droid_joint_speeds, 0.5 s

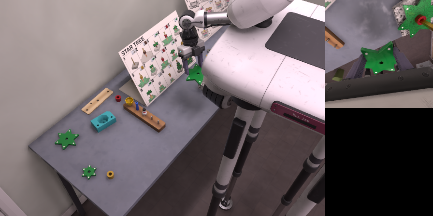R joints 107 107 -87 133 -63 92 47, 452 -192 1012, -27 11 -96, -38 -93 0, 66. Torso joints 685. Base. Camera -4 722 1948, 36 -53 -77, -83 -56 -1

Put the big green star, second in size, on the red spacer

[0.28, 0.02, 0.03, -0.51, 0.00, 0.25, -0.41, 0.49, 0.000, 0.000, 0.000, 0.000]
